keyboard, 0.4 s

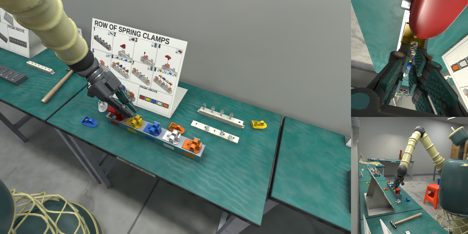R -159 536 469, 58 76 -28, 44 -1 90, 10. Base. Camera 637, 1 77 64, 100 -1 0

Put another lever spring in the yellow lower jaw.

> a1 f3 x4
